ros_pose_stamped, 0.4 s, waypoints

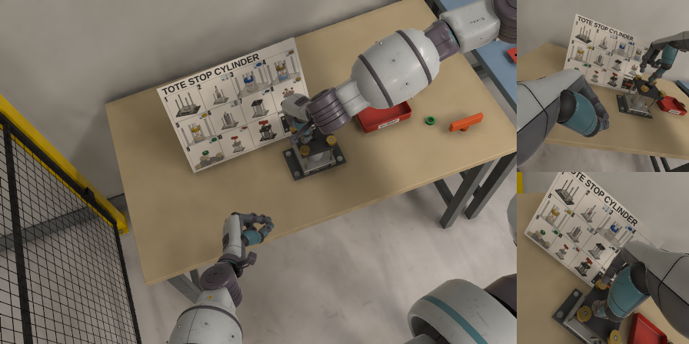R 745 97 187, 0 0 -100, 100 -3 0, 25, tips 21 27 153, 22 89 154, 9 55 93. L 578 315 144, 3 -77 -64, -100 -3 0, 0, tips 21 -50 153, 26 -64 155, 9 -56 79. Base. Camera 121 445 1350, 44 -14 -89, -52 -85 -12
right_pose: {position: {x: 0.7450, y: 0.0974, z: 0.1870}, orientation: {x: 0.717, y: 0.697, z: 0.000, w: 0.001}}
right_gripper: {position: 0.0246}
right_thumb: {thumb_x: 0.0212, thumb_y: 0.0269, thumb_z: 0.1528}
right_index: {index_x: 0.0224, index_y: 0.0891, index_z: 0.1544}
right_middle: {middle_x: 0.0089, middle_y: 0.0546, middle_z: 0.0925}
left_pose: {position: {x: 0.5781, y: 0.3150, z: 0.1436}, orientation: {x: 0.651, y: -0.630, z: 0.305, w: 0.294}}
left_gripper: {position: 0.0000}
left_thumb: {thumb_x: 0.0205, thumb_y: -0.0501, thumb_z: 0.1529}
left_index: {index_x: 0.0256, index_y: -0.0640, index_z: 0.1550}
left_middle: {middle_x: 0.0086, middle_y: -0.0555, middle_z: 0.0788}
base: {forward: 0.0000, left: 0.0000, turn_left: 0.000}

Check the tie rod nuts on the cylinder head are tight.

right_pose: {position: {x: 0.7158, y: 0.1043, z: 0.1779}, orientation: {x: 0.525, y: 0.851, z: 0.000, w: -0.002}}
right_thumb: {thumb_x: 0.0215, thumb_y: 0.0269, thumb_z: 0.1528}
right_index: {index_x: 0.0229, index_y: 0.0884, index_z: 0.1544}
right_middle: {middle_x: 0.0089, middle_y: 0.0547, middle_z: 0.0925}
left_pose: {position: {x: 0.5782, y: 0.3149, z: 0.1433}, orientation: {x: 0.652, y: -0.630, z: 0.304, w: 0.294}}
left_thumb: {thumb_x: 0.0225, thumb_y: -0.0607, thumb_z: 0.1495}
left_index: {index_x: 0.0269, index_y: -0.0524, index_z: 0.1507}
left_middle: {middle_x: 0.0086, middle_y: -0.0552, middle_z: 0.0791}
